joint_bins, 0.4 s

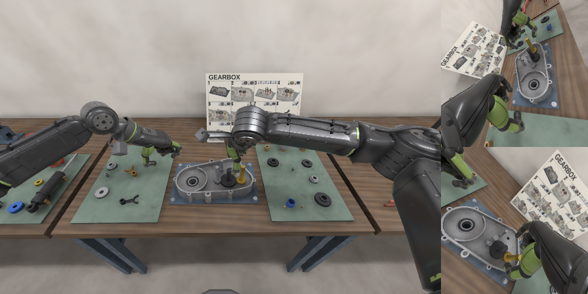R joints 87 27 -86 107 59 -84 73, 482 -36 119, -12 -2 -99, 98 13 -12, 43, tips 15 7 119, 15 86 119, 6 44 74, -10 40 66, -21 39 60. L joints 71 55 -67 103 91 -64 -16, 488 181 120, 0 0 -100, -51 86 0, 29, tips 16 -16 107, 16 -77 108, 6 -43 74, -10 -40 66, -21 -39 59. Torso joints 338. Base. Head 0 43. Camera 106 1 544, 73 0 -68, 0 -100 0

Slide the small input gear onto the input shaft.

128 168 135 144 139 149 85 91 129 133 127 128 122 127 128 128 126 128 129 126 128 128 126 126 128 127 128 127 130 127 78 128 128 128 128 128 128 128 128 128 128 128 128 128 128 128 132 128 128 128 128 128
